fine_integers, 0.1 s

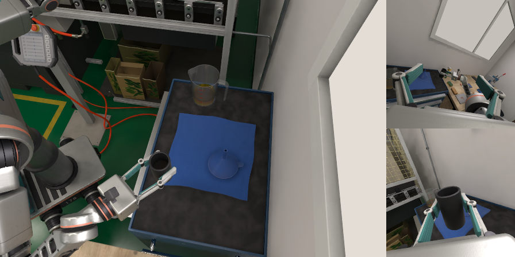R 429 -553 234, 98 15 -11, 15 -99 0, 58. L 353 -50 531, 20 -98 -7, -95 -21 25, 144. Camera 335 -862 949, 28 43 -86, 83 -56 -1
42861,-55262,23385,-22689,-1655,-20216,5785,35300,-5041,53119,15029,-9405,11409,14400

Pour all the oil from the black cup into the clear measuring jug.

45980,-49812,25434,-21864,-3062,-19663,4810,35298,-5010,53122,15027,-9410,11403,14400
